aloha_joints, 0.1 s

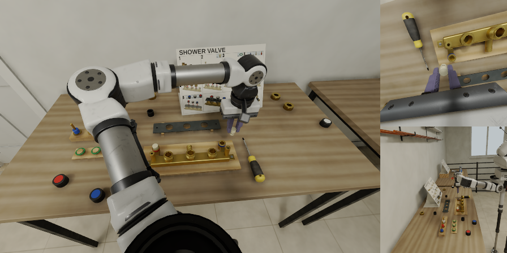R joints -32 107 86 114 73 87 97, 630 -202 125, 0 0 -100, 0 100 0, 20. Torso joints 590. Base. Head -6 47. Camera 249 -8 561, 68 -7 -73, -10 -100 0
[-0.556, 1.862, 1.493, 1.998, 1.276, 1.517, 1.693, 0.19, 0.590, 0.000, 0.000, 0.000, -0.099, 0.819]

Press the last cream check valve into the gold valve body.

[-0.616, 1.833, 1.524, 2.040, 1.317, 1.496, 1.719, 0.10, 0.590, 0.000, 0.000, 0.000, -0.100, 0.819]
